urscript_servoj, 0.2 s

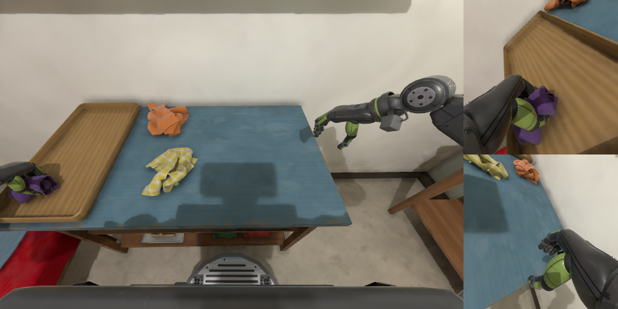R joints 66 73 -59 106 95 -64 -16, 466 -301 903, 0 0 -100, 71 71 0, 60, tips 15 9 124, 21 84 125, 4 84 125, -13 85 122, -28 86 109. L joints 81 100 -103 84 113 -34 -30, 364 619 786, 0 0 -100, -100 1 0, 12, tips 13 -26 124, 21 -54 126, 3 -52 126, -13 -50 123, -28 -49 110. Torso joints 328. Base. Head 0 51. Camera 96 1 1291, 62 0 -78, 0 -100 0
servoj([1.1502, 1.2726, -1.0257, 1.8476, 1.6611, -1.1128, -0.2723]) # right
rq_move(96) # right
set_thumb([0.015, 0.009, 0.124]) # right
set_index([0.021, 0.084, 0.125]) # right
set_middle([0.004, 0.084, 0.125]) # right
set_ring([-0.013, 0.085, 0.122]) # right
set_little([-0.028, 0.086, 0.109]) # right
servoj([1.4113, 1.7435, -1.7929, 1.4612, 1.9744, -0.5991, -0.5220]) # left
rq_move(222) # left
set_thumb([0.013, -0.026, 0.124]) # left
set_index([0.021, -0.054, 0.126]) # left
set_middle([0.003, -0.052, 0.126]) # left
set_ring([-0.013, -0.050, 0.123]) # left
set_little([-0.028, -0.049, 0.110]) # left
set_torso([0.328])
set_base([0.000, 0.000, 0.0000])
set_head([0.0017, 0.8986])

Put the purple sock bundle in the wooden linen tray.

set_ring([-0.013, 0.084, 0.122]) # right
servoj([1.4100, 1.7405, -1.7973, 1.4572, 1.9779, -0.5938, -0.5234]) # left
rq_move(255) # left
set_thumb([0.016, -0.043, 0.121]) # left
set_index([0.021, -0.048, 0.123]) # left
set_middle([0.004, -0.049, 0.124]) # left
set_ring([-0.013, -0.050, 0.121]) # left
set_little([-0.028, -0.052, 0.110]) # left
set_base([0.000, 0.000, 0.0001])
set_head([0.0017, 0.8968])
